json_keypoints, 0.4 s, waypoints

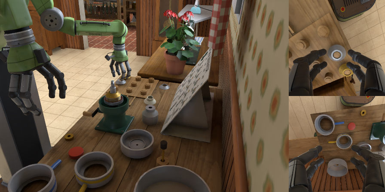R 475 -266 272, 18 1 -98, -6 100 0, 72, tips 18 -44 147, 18 44 147, -18 44 147, -18 -44 147. L 305 385 50, 0 -1 -100, -93 36 0, 52, tips 18 34 147, 18 -34 147, -18 -33 146, -18 35 147. Base. Camera 924 -623 574, -37 79 -48, 90 43 1
{"right": {"points": [454.3, -267.9, 390.3, 478.3, -312.2, 272.1, 472.5, -220.8, 272.2], "thumb": [18.4, -43.6, 146.8], "index": [18.4, 43.9, 146.6], "middle": [-18.4, 43.9, 146.6], "ring": [-18.4, -43.8, 146.8]}, "left": {"points": [304.8, 386.3, 170.4, 271.2, 398.5, 50.3, 338.3, 372.3, 50.4], "thumb": [18.3, 34.3, 146.9], "index": [18.4, -33.7, 146.5], "middle": [-18.4, -33.4, 146.1], "ring": [-18.4, 34.5, 146.8]}, "base": [0.0, 0.0, 0.000]}

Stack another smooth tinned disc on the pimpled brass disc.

{"right": {"points": [454.4, -268.2, 390.1, 478.4, -312.6, 272.0, 472.6, -221.1, 272.0], "thumb": [18.4, -43.8, 146.8], "index": [18.4, 43.8, 147.1], "middle": [-18.4, 43.8, 147.1], "ring": [-18.4, -44.1, 147.1]}, "left": {"points": [304.6, 385.6, 141.5, 270.9, 398.8, 21.5, 338.2, 372.5, 21.5], "index": [18.4, -34.0, 146.5], "middle": [-18.4, -32.7, 146.1], "ring": [-18.4, 33.8, 146.1]}, "base": [0.0, 0.3, 0.000]}
